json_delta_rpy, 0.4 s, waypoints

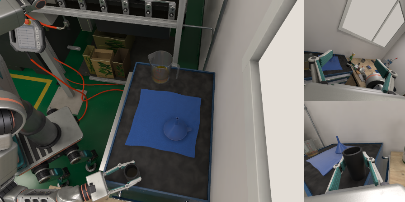R 373 -654 65, 98 -18 -11, -18 -98 0, 58. L 353 -50 531, 20 -98 -7, -95 -21 25, 144. Camera 335 -862 949, 28 43 -86, 83 -56 -1

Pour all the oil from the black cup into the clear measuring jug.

{"right": {"position": {"x": 3.8, "y": 6.6, "z": 49.6}, "rotation": {"roll": 0.1, "pitch": 0.0, "yaw": 1.6}, "grip": 0.33}}
